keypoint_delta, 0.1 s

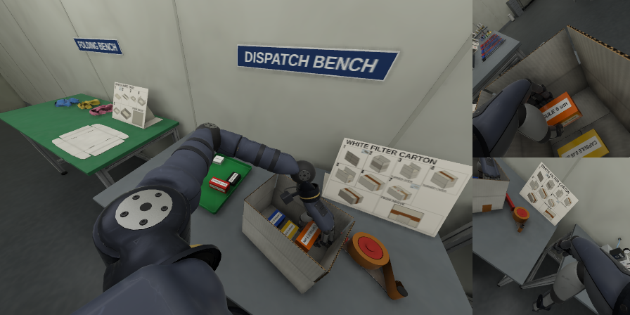R 488 286 -213, 0 100 0, 39 0 92, 96, tips 15 -12 123, 21 105 124, 4 107 125, -12 106 121, -28 104 102. L 242 529 239, -8 99 -7, -65 0 76, 39, tips 15 -18 124, 21 -72 125, 4 -72 125, -13 -71 121, -28 -71 109. Base. Head 53 39. Camera 1413, 0 63 77, 100 0 0

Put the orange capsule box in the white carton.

R500500500t500500500i500500500m500500500r500500500l500500500 L500543499510500489490500511t500479496i500511497m500505498r500503499l500501500 B500500500 E500500
